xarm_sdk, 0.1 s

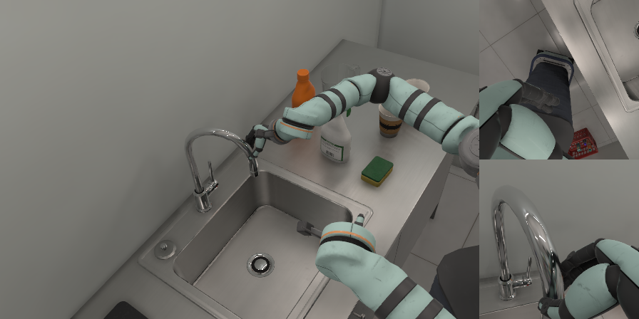R 562 -434 288, 54 11 -84, 10 -99 -6, 18, tips 13 25 104, 18 56 105, 3 56 105. L 407 -29 417, -48 -79 -38, -5 -40 91, 81, tips 13 10 103, 18 -89 104, 3 -90 105. Camera 608 415 1156, -1 -69 -72, -98 14 -12
right.set_servo_cartesian([562.1, -434.0, 288.2, -175.7, -32.9, 3.7])
right.set_gripper_position(189)
right.move_thumb(13.3, 25.4, 103.6)
right.move_index(18.1, 55.9, 104.9)
right.move_middle(3.3, 56.0, 104.9)
left.set_servo_cartesian([406.5, -29.0, 417.5, 112.4, 8.9, -27.6])
left.set_gripper_position(850)
left.move_thumb(12.7, 10.3, 103.3)
left.move_index(17.8, -89.0, 104.3)
left.move_middle(3.4, -89.5, 105.3)

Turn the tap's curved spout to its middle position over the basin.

right.set_servo_cartesian([575.8, -409.4, 288.5, -175.7, -32.9, -0.5])
right.set_gripper_position(27)
right.move_thumb(14.2, 35.1, 100.6)
right.move_index(17.1, 48.1, 102.9)
right.move_middle(3.4, 51.6, 103.8)
left.set_servo_cartesian([405.8, -28.3, 417.1, 112.4, 8.9, -27.6])
